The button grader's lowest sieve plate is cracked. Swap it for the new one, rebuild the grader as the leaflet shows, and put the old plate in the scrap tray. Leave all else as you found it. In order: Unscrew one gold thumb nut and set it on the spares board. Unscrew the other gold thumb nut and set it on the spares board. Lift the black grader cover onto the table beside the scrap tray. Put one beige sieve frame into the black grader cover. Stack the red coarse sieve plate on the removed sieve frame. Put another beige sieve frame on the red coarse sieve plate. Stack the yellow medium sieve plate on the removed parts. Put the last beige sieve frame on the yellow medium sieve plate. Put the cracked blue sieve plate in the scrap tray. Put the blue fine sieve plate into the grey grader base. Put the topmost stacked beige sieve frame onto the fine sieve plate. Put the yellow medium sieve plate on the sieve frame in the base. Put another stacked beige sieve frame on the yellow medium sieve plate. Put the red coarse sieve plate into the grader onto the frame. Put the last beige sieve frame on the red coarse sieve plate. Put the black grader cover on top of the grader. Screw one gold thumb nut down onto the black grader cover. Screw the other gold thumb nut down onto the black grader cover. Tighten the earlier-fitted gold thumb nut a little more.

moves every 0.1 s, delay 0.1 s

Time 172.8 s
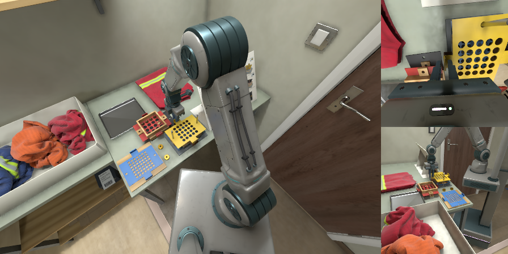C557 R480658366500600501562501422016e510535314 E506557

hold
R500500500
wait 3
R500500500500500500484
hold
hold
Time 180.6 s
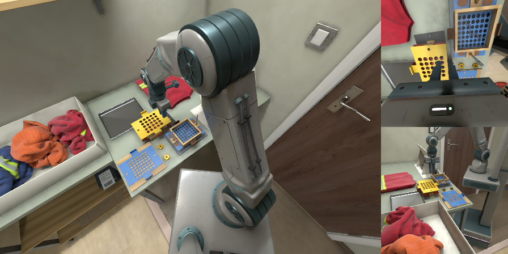C557 R468640358500600502562501422017e510529303 E506557

R545500472
R543500473
R543501473
R543502472
R539505475
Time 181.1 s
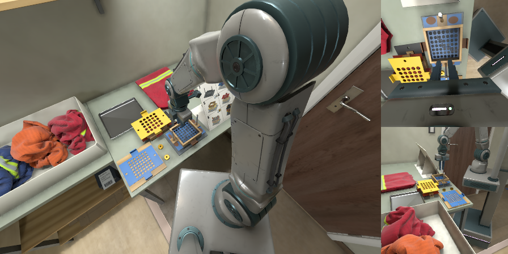C557 R491640344500600502562501422017e523521292 E506557

R530509480
R518514488
R508518494
R503519499
R501519501500500499500
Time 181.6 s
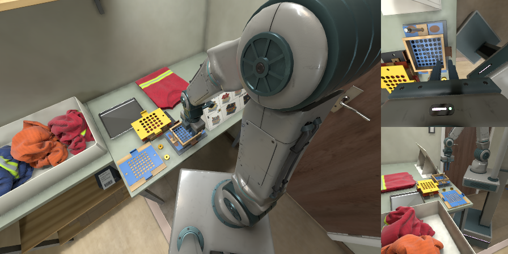C557 R502647337500600501562501422017e528519288 E506557

R501517500
R500516500
R500516500
R500515501
R501509500
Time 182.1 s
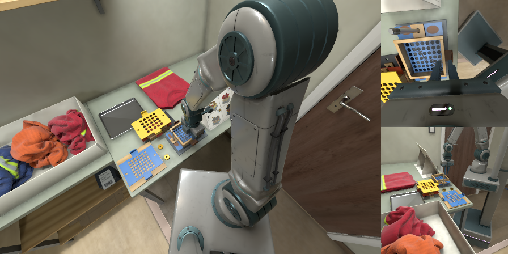C557 R503656337501600501562500422017e523522295 E506557

R500503500
hold
R500500500
R500501501
R501505502
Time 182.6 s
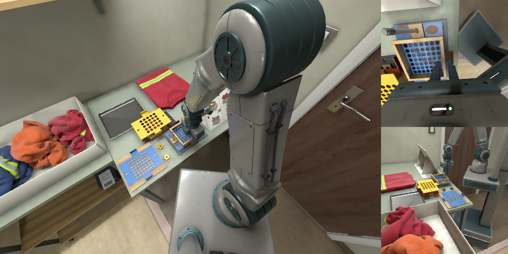C557 R503658337501600501562501422017e522523297 E506557

R501510503
R500512503
R500512501
R500511500
R500510500
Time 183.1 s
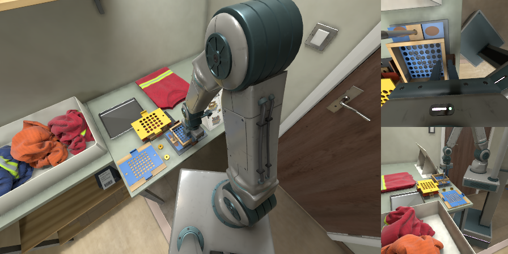C557 R503663338501600501562501422017e520525302 E506557

R500506500
R500502500
hold
R500500500
R500500500500500500484
hold
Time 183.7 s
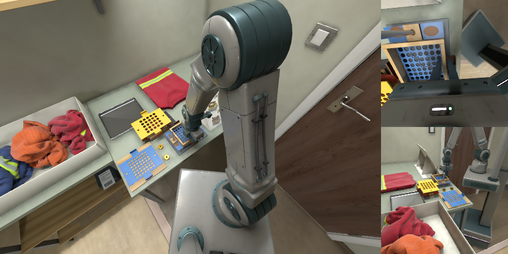C557 R503665338501600501562501422017e518527304 E506557

R500500500
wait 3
R500495500
R500490500
R500485499
R501484499
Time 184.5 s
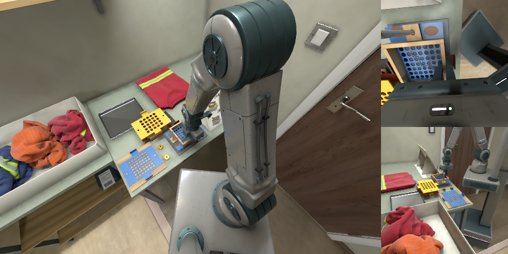C557 R503664338501600501562500422007e519526302 E506557

R501484499
R500484499
R499483500
R499483500
R500483500
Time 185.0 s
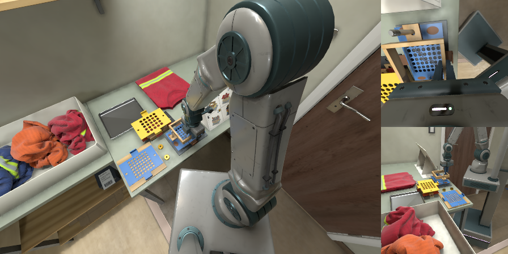C557 R503655337501600501562501422007e523522295 E506557

R500484500
R500484500
R500484501
R501483501
R501483501
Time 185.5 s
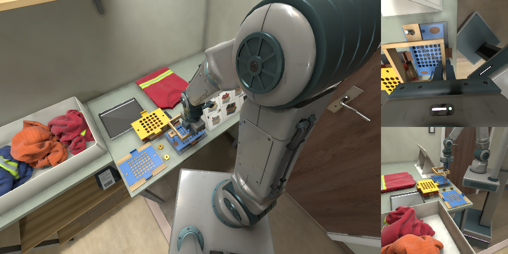C557 R503647338501600501562501422007e527519288 E506557

R501483500
R500483500
R499481501
R496479503
R485484505
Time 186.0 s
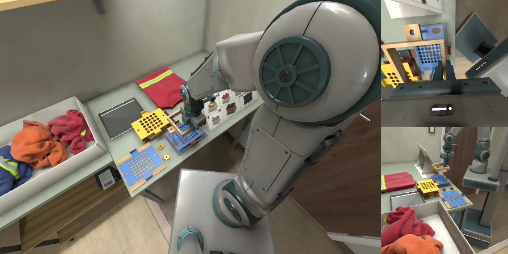C557 R503637338501600501562501422007e531517282 E506557

R473492507
R460498509
R453500512
R450501513
R449501513
